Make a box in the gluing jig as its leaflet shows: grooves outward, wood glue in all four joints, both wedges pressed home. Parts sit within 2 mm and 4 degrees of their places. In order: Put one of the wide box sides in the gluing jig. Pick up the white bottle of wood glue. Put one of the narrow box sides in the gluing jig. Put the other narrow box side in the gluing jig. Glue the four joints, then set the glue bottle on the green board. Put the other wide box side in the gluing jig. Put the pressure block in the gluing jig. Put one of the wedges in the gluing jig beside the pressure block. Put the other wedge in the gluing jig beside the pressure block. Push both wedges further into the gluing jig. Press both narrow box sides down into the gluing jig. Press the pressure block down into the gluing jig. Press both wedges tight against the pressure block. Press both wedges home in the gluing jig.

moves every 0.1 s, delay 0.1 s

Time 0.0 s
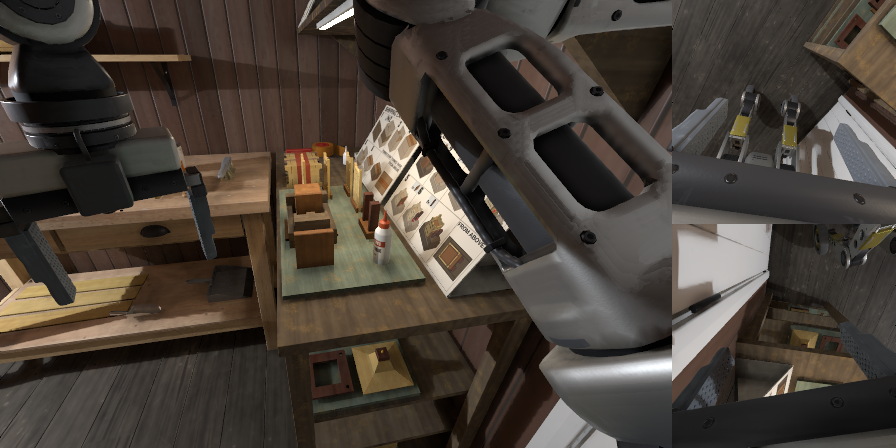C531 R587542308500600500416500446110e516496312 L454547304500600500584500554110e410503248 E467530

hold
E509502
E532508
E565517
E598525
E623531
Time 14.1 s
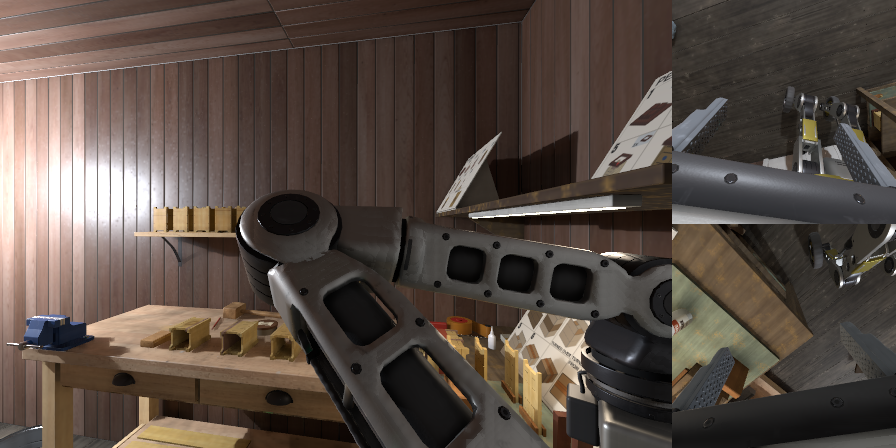C500 R563570308500600500436500423110e492507314 L398569215500600500564500577110e401538147 E450500

B508500532
L501500501 B504500516
R502500499 B505500504
B514500499
B528500499
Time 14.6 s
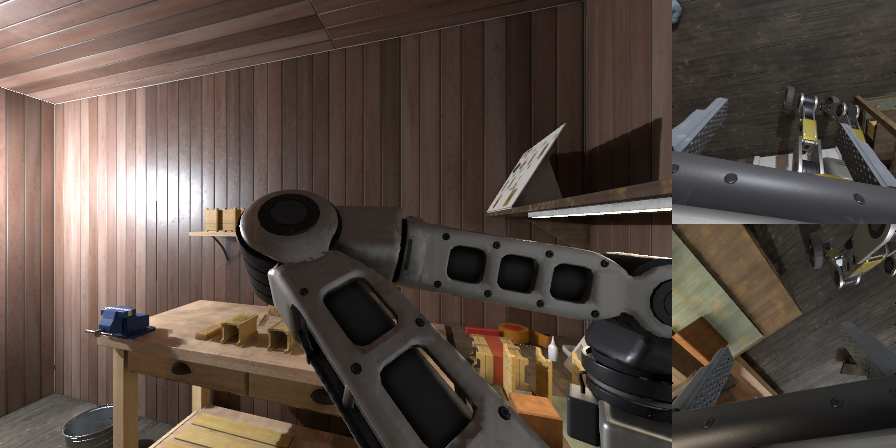C500 R563570308500600500436500423110e492506314 L398569216500600500564500577110e401538148 E450500

B542500500
B552500500
B558500500
B560500500
B559500500
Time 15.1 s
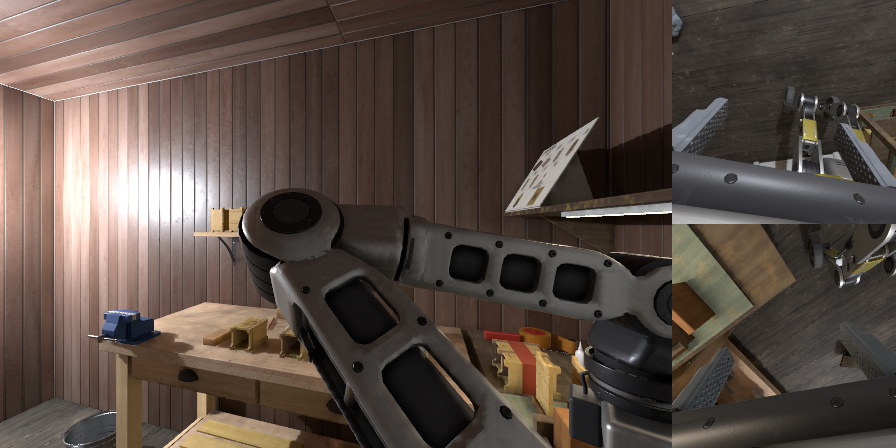C500 R563570308500600500436500423110e492506314 L398569216500600500564500577110e401538148 E450500

B555500500
B547500500
B536500500
B522500500
B509500500
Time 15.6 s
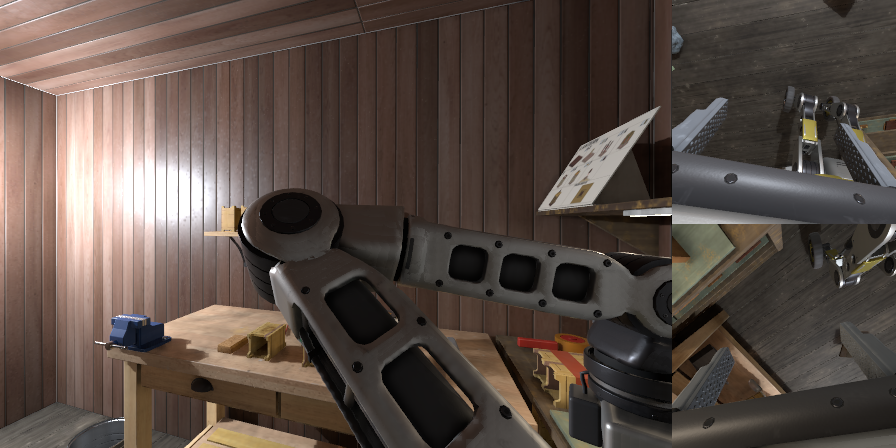C500 R564570308500600500436500423110e493506313 L398569215500600500564500577110e402537147 E450500

B503500496
B506500488
B512500479
B518500471
L499500502 B524499463
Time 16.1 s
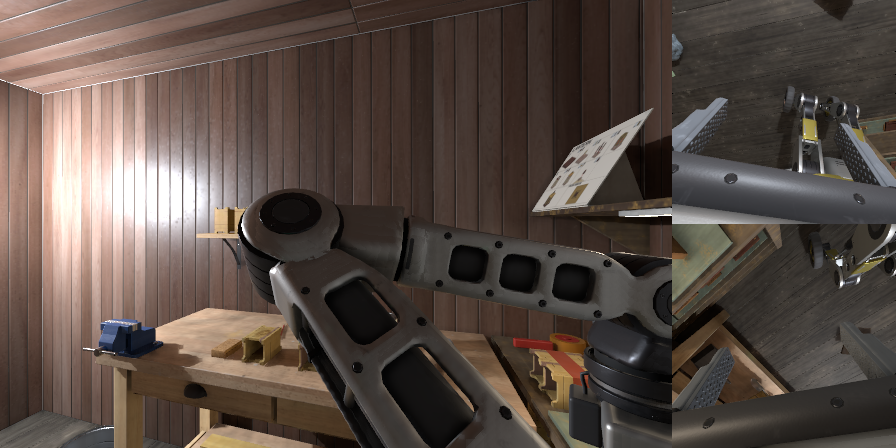C500 R563570308500600500436500423110e492506314 L398569216500600500564500577110e401538148 E450500

B528499455
R500501501 B532499448
B536498442
B539497437
B542497432
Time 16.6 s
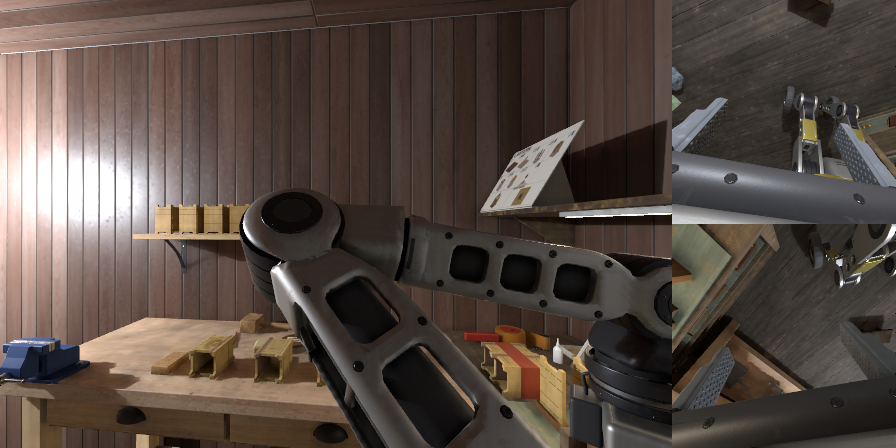C500 R564570308500600500436500423110e492506314 L398569216500600500564500577110e401537148 E450500

R501500500 B544497427
L500500501 B546497423
B548497421
B549496419
B550496418
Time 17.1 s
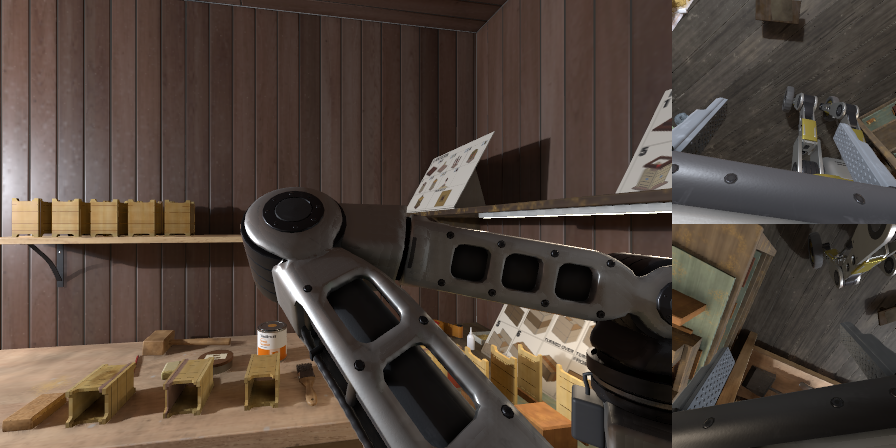C500 R564570308500600500436500423110e493506314 L398569216500600500564500577110e401537148 E450500

B550496418
B549497420
B547497422
B546497424
B544497428
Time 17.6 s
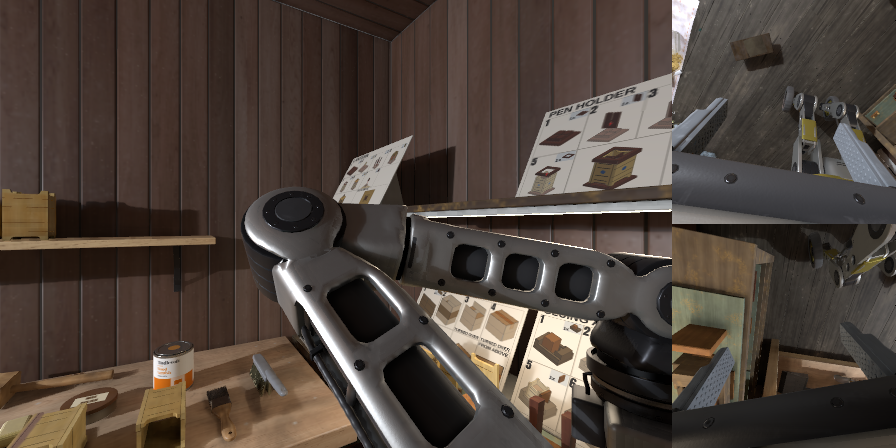C500 R564570308500600500436500423110e493506314 L398569216500600500564500577110e401537148 E450500

B541497433
B537497438
B534498444
L501500499 B530499451
B525499458
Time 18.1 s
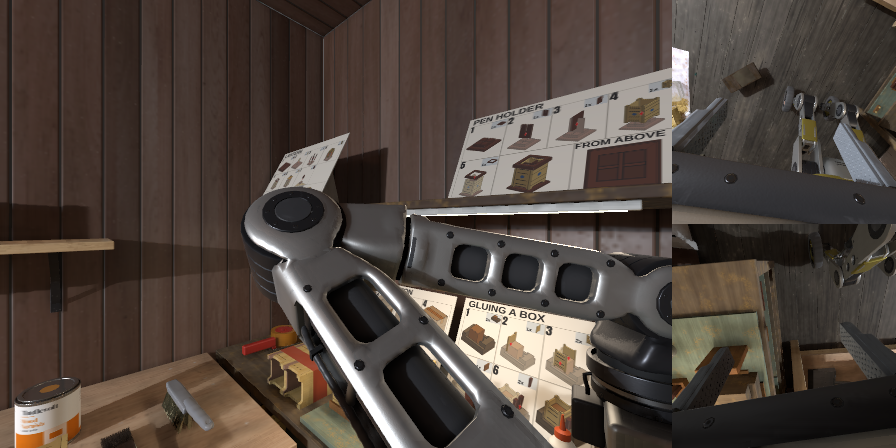C500 R564570308500600500436500423110e493506314 L398569216500600500564500577110e401537148 E450500

R500500500 B521499465
B516500473
B511500482
R499500499 L500500498 B506500491
B506500498
